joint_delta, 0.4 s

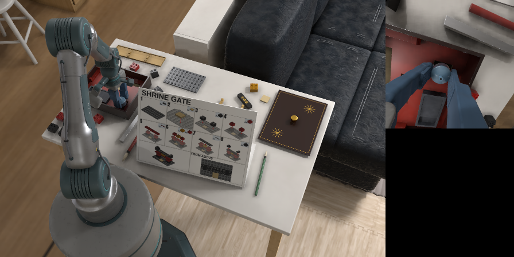R joints -4 37 114 5 35 -70, 493 52 37, -9 3 -99, -93 35 10, 37. Torso joints 113. Base. Camera -528 -422 1376, 56 10 -82, 7 -100 -7

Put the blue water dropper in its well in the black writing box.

R499506501501493500490 B500500500
